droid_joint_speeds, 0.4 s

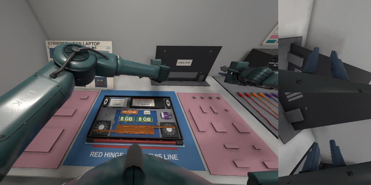R joints 103 80 -112 91 -145 23 -28, 608 -534 127, 92 -17 -36, 35 -6 93, 23. L joints 103 -12 -117 64 -140 67 13, 656 -106 128, 93 4 -36, 36 1 93, 25. Torso joints 248. Base. Head -2 41. Camera 114 -3 402, 75 -3 -66, -4 -100 0

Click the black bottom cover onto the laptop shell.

[-0.03, -0.12, 0.00, -0.17, 0.07, -0.06, -0.03, 0.79, -0.01, -0.01, 0.00, -0.02, 0.00, -0.01, -0.01, 0.77, 0.000, 0.000, 0.000, 0.000, 0.00, 0.00]
